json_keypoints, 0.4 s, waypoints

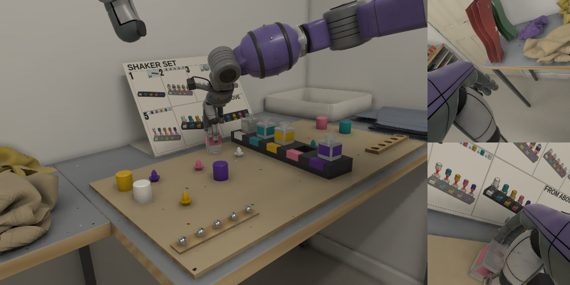R 650 -329 64, 0 0 -100, 62 -79 0, 44, tips 15 17 125, 24 76 126, 7 76 126, -10 40 66. L 431 329 331, 0 1 -100, -94 -34 0, 96, tips 15 12 123, 21 -106 124, 4 -106 125, -13 -107 122. Base. Camera 247 464 318, 43 -85 -30, -90 -44 -5
{"right": {"points": [649.7, -328.5, 184.2, 629.7, -303.4, 64.1, 669.6, -354.1, 64.3], "thumb": [15.2, 16.6, 124.6], "index": [23.9, 76.4, 125.6], "middle": [6.7, 75.9, 125.6], "ring": [-9.8, 40.3, 66.0]}, "left": {"points": [430.4, 328.8, 451.3, 375.9, 310.0, 331.1, 485.2, 349.0, 331.5], "thumb": [15.0, 12.0, 123.1], "index": [21.1, -105.7, 124.2], "middle": [4.0, -106.2, 125.3], "ring": [-12.5, -106.9, 121.5]}, "base": [0.0, 0.0, 0.000]}

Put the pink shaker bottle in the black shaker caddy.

{"right": {"points": [649.4, -328.3, 183.4, 636.8, -312.3, 63.3, 662.5, -345.0, 63.4], "thumb": [15.5, 26.3, 123.5], "index": [23.8, 68.3, 125.6], "middle": [5.8, 68.4, 124.7], "ring": [-9.8, 40.5, 65.6]}, "base": [-0.1, 0.3, 0.000]}
